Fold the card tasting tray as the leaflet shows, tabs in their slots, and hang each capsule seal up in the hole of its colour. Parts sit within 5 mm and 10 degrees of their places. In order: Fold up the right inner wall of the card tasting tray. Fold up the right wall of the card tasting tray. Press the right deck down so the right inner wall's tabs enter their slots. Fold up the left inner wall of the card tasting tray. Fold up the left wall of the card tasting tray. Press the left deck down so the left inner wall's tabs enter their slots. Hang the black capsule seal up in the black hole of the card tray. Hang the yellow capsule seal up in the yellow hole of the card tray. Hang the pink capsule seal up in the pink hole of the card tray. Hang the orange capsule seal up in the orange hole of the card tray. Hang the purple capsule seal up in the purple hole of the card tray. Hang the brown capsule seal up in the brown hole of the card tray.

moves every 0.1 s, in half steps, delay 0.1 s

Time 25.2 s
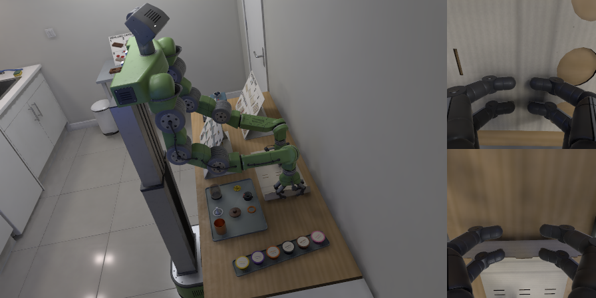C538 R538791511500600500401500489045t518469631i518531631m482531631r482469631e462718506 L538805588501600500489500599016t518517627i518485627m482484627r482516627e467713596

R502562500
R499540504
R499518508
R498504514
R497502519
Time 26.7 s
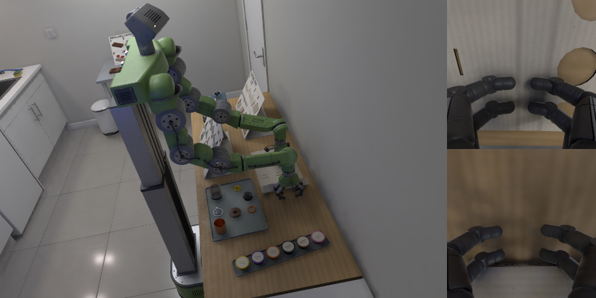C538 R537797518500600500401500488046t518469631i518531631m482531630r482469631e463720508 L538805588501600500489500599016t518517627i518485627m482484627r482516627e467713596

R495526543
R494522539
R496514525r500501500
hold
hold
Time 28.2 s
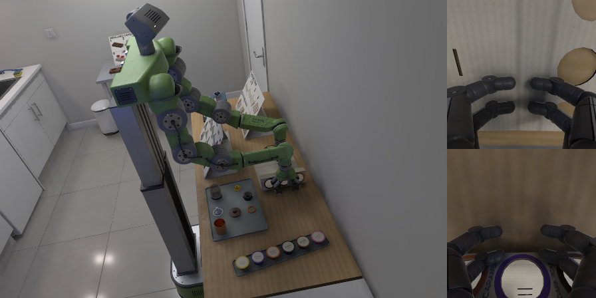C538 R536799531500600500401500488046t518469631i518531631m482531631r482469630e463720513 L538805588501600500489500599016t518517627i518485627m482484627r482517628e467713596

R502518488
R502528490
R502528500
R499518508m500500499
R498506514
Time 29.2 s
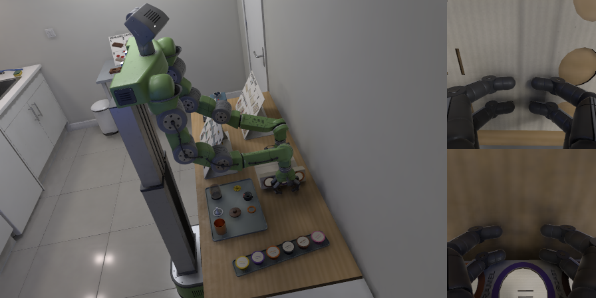C538 R536802532501600501401501488046t518469631i518531631m482531630r482470630e463720513 L538805587501600501489500599018t518519628i518485627m482484628r482518628e467713596

R496490525
R497488519
R498488510
R501490504r500499501
hold
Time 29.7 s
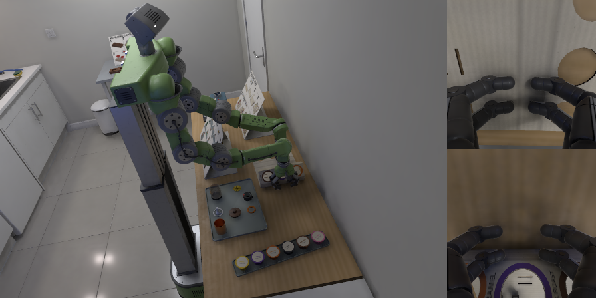C538 R535798537500600501401500488046t518469631i518531631m482531630r482469631e463720514 L538805588501600500489500599018t518518628i518484627m482483628r482517628e467713596

Rm500500501
hold
R501496504
R501488504
R499474508
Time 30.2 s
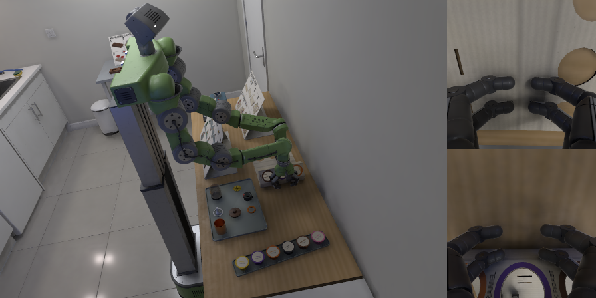C538 R535797537500600500401500488046t518469631i518531631m482531631r482469631e463719514 L538805588501600500489500599018t518518628i518484627m482483628r482517628e467713596

R499456518m500500499r500500499
R498446529
R497466533496500501500
R499494533494498499500
R498512527
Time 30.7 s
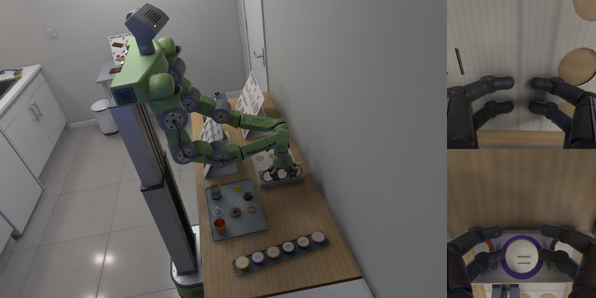C538 R534789543501600498401500488046t518469631i518531631m482531630r482469630e463717517 L538805588501600500489500599018t518518628i518483628m482482628r482517628e467713596

R499516520498500500500
R498512512
hold
hold
Rm500501501
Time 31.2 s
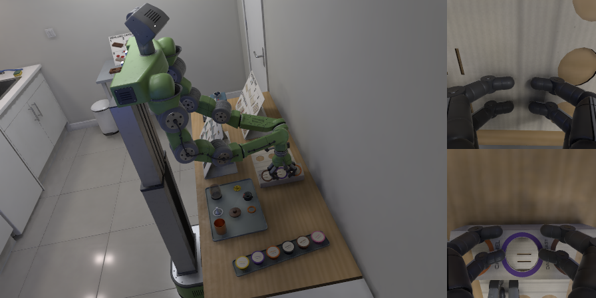C538 R534791546501600497401500488046t518469631i518531631m482531630r482469630e463718518 L538805588501600500489500599018t518518628i518483628m482482628r482517628e467713596

R500502502
R499508506
R500516510r500499501
R500518510
R499514508
R499510504
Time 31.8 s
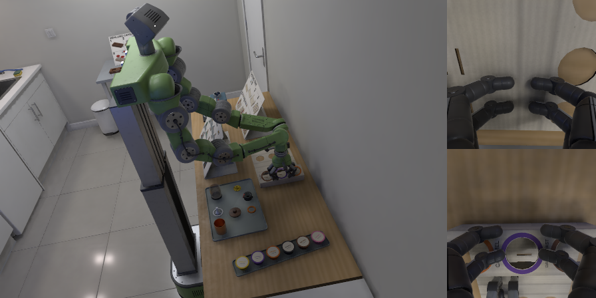C538 R534793548500600497401500488046t518469631i518531631m482531630r482469630e464718519 L538805588501600500489500599018t518518628i518483628m482482628r482517628e467713596

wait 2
R500502500
Rm500502501
Rr500499501
R500502502
hold
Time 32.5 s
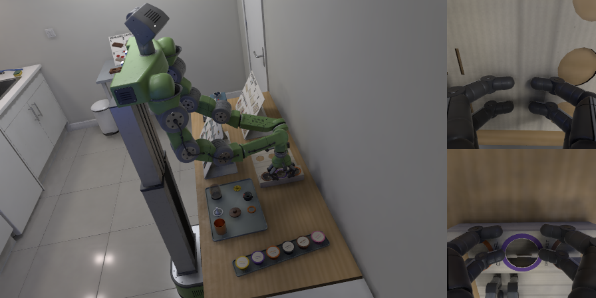C538 R534794548500600497401500488046t518469631i518531631m482531630r482469630e464718519 L538805588501600500489500599018t518518628i518483628m482482628r482517628e467713596

hold
R500502500r500499501
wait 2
R500504500m500502501
R500506500
R500506500
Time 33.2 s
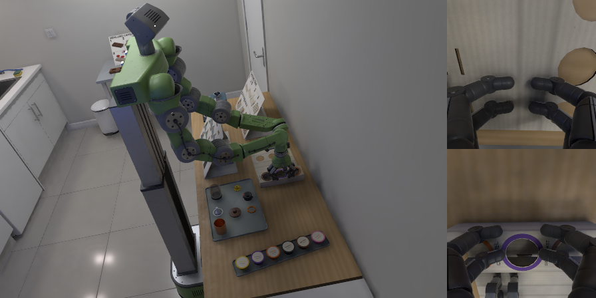C538 R534794548501600497401500488046t518469631i518531631m482531631r482469631e464718520 L538805588501600500489500599018t518518628i518483628m482482628r482517628e467713596

R500506500
R500508500
R500510500
Rr500498501
hold
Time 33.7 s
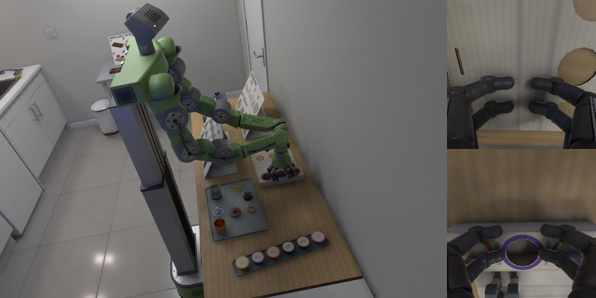C538 R534795549501600497401500488046t518469631i518531631m482531630r482470630e464718520 L538805588501600500489500599018t518518628i518483628m482482628r482517628e467713596

hold
R498496500
R498486502
R500486502m500500501
Rm500499499r500501499
hold
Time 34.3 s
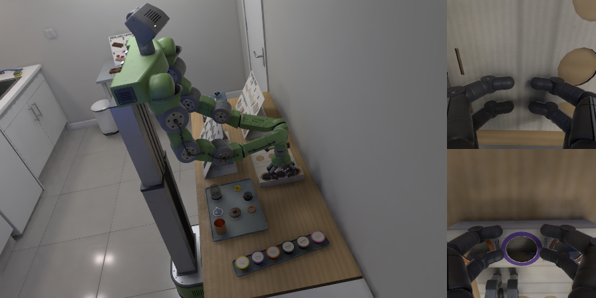C538 R533793549500600497401500488046t518469631i518531631m482532632r482468631e464718520 L538805588501600500489500599018t518518628i518483628m482482628r482517628e467713596

Rm500499499
R507500503 L486520502
R534498513506500501500 L486502502
R562498523514500502500 L487480506
R575496527518500501500 L491454534496500501500
R570498523518500501500 L492438566490500498500t500502501i500498501m500498501r500501501
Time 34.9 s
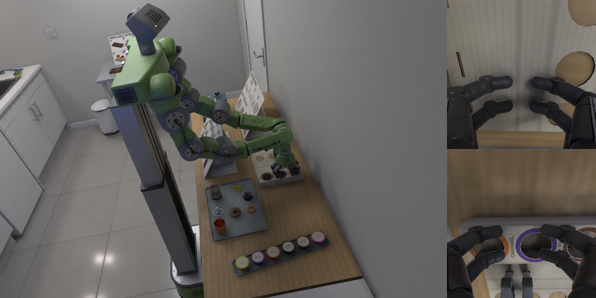C538 R541793552499600502401500488046t518469631i518531631m482531631r482469630e471715521 L537804588500600500489500599023t518519630i518481630m482481630r482520630e464714596

R541516516512500500500 L484450592488500498500t500501500i500499500
R511534506 L484468604488498500500t500501500
R496528501 L485482610488498500500r500501500
Rt500498502 L490490603490500500500
Ri500499503 L496496563494500501500
